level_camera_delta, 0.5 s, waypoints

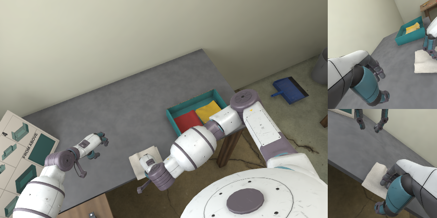R -112 1244 402, 1 100 -2, -44 3 90, 52, tips 21 22 153, 30 95 154, 6 94 154. L -344 1171 495, 12 97 21, -48 24 -84, 38, tips 21 -29 153, 30 -87 155, 6 -87 155. Base. Camera 2007, -3 85 52, 100 4 0

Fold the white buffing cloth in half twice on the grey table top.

R504501493500500499499t500501500i500498500m500499500 L500500500t500501500 B500500500
